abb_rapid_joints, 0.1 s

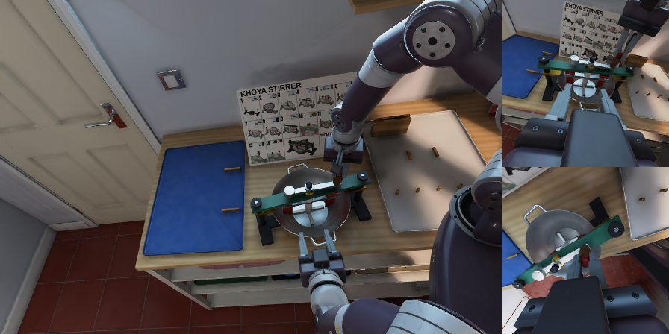R joints 30 14 40 106 5 19 52, 342 -342 224, 3 1 -100, -100 -7 -3, 17. L joints -26 12 83 71 -50 -58 11, 381 -131 228, 29 -87 -40, -95 -32 0, 51. Torso joints 906. Base. Camera 339 147 937, 29 -52 -80, -95 -26 -18
T_ROB_R: MoveAbsJ [29.6,13.9,40.0,105.5,4.7,19.4,51.7], vmax, fine, tool0;
T_ROB_R: g_MoveTo 17.1;
T_ROB_L: MoveAbsJ [-26.1,12.2,83.5,71.1,-50.5,-57.6,11.0], vmax, fine, tool0;
T_ROB_L: g_MoveTo 50.5;
Set_torso [905.6];
Set_base [0.0,0.0,0.0];

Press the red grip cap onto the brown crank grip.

T_ROB_R: MoveAbsJ [28.7,14.3,39.3,105.2,1.8,20.7,55.4], vmax, fine, tool0;
T_ROB_R: g_MoveTo 0.0;
T_ROB_L: MoveAbsJ [-26.1,12.3,83.5,71.1,-50.5,-57.7,11.0], vmax, fine, tool0;
Set_base [0.1,0.0,0.0];
